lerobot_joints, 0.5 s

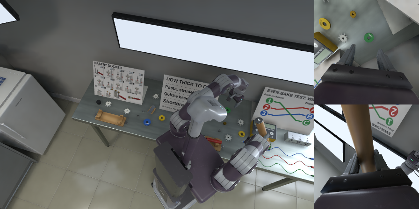R joints -7 19 83 85 -2 -109 -29, 478 -129 247, 96 15 22, -3 88 -47, 44. L joints -2 39 23 73 0 42 -6, 545 169 163, 5 0 -100, 13 99 0, 64. Torso joints 835. Base. Camera -329 -184 1474, 27 43 -86, 83 -56 -2
{"right_j1.pos": -7.4, "right_j2.pos": 18.7, "right_j3.pos": 83.3, "right_j4.pos": 84.5, "right_j5.pos": -1.6, "right_j6.pos": -109.5, "right_j7.pos": -28.8, "right_grip.pos": 46, "left_j1.pos": -2.3, "left_j2.pos": 38.9, "left_j3.pos": 23.4, "left_j4.pos": 72.9, "left_j5.pos": 0.1, "left_j6.pos": 41.9, "left_j7.pos": -5.5, "left_grip.pos": 68, "t1.pos": 834.7, "forward.pos": 0.0, "left.pos": 0.0, "turn_left.pos": 0.0}

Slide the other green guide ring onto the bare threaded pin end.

{"right_j1.pos": -7.4, "right_j2.pos": 18.6, "right_j3.pos": 83.4, "right_j4.pos": 84.5, "right_j5.pos": -1.6, "right_j6.pos": -109.7, "right_j7.pos": -28.9, "right_grip.pos": 35, "left_j1.pos": -1.5, "left_j2.pos": 56.6, "left_j3.pos": 23.2, "left_j4.pos": 61.6, "left_j5.pos": 0.1, "left_j6.pos": 38.2, "left_j7.pos": -5.3, "left_grip.pos": 68, "t1.pos": 834.8, "forward.pos": -0.1, "left.pos": 0.0, "turn_left.pos": 0.0}
